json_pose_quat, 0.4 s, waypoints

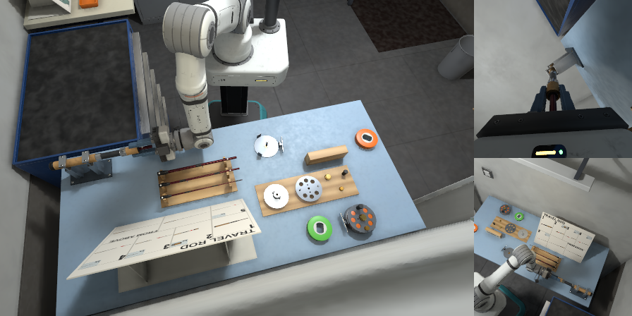R 502 -312 95, 24 -97 0, 48 12 -87, 25. Base. Camera 870 23 866, -41 0 -91, -1 100 1
{"arm": {"position": [0.502, -0.312, 0.095], "rotation": [0.264, 0.096, 0.700, -0.656], "gripper": 0.025}, "base": [0.000, 0.000, 0.000]}

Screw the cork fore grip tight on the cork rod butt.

{"arm": {"position": [0.503, -0.311, 0.095], "rotation": [0.006, -0.168, 0.687, -0.707], "gripper": 0.040}}
